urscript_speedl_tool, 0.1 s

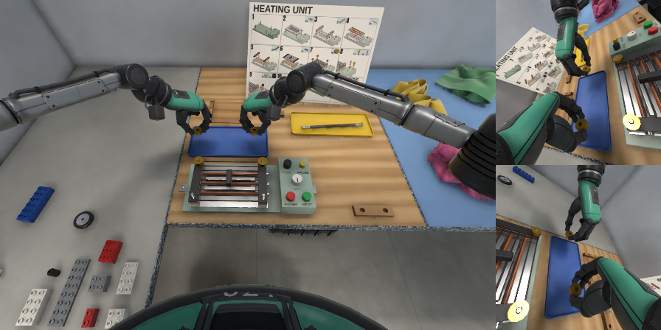R 21 476 454, 0 100 0, -86 0 51, 17, tips 15 32 124, 24 64 125, 5 63 125, -10 43 56, -22 42 51. L -147 475 455, 0 100 1, -87 0 -49, 17, tips 15 -32 124, 24 -64 125, 7 -64 125, -10 -43 56, -22 -42 51. Base. Head 0 52. Camera 1362, 0 82 57, 100 0 0

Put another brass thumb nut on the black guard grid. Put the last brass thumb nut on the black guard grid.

speedl(in_tool([0.029, -0.016, -0.002, 0.00, 0.00, -0.39]), a=5) # right
rq_move(250) # right
set_thumb([0.000, 0.000, 0.000]) # right
set_index([0.000, 0.000, 0.000]) # right
set_middle([0.000, 0.000, 0.000]) # right
set_ring([0.000, 0.000, 0.000]) # right
set_little([0.000, 0.000, 0.000]) # right
speedl(in_tool([0.029, 0.016, -0.003, 0.00, 0.00, -0.17]), a=5) # left
rq_move(247) # left
set_thumb([0.000, 0.000, 0.000]) # left
set_index([0.000, 0.000, 0.000]) # left
set_middle([0.000, 0.000, 0.000]) # left
set_ring([0.000, 0.000, 0.000]) # left
set_little([0.000, 0.000, 0.000]) # left
set_base([0.000, 0.000, 0.00])
set_head([0.00, 0.00])
